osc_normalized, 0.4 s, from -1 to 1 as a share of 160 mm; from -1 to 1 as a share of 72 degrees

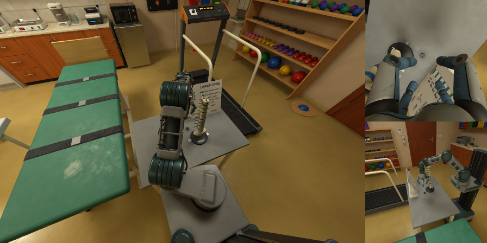R 558 -100 210, 0 0 -100, 96 -29 0, 71, tips 0 -43 158, 46 0 158, 0 47 158, -48 0 158. Base. Head -22 52. Camera 10 135 855, 58 -23 -78, -37 -93 0

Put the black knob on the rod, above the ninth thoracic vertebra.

[-0.024, -0.054, -0.480, 0.000, 0.000, 0.000, 0.37, 0.000, 0.028, -0.003, -0.034, 0.000, -0.003, 0.000, -0.039, 0.000, 0.040, 0.000, -0.002, 0.000, 0.000, 0.000, 0.000, 0.000]
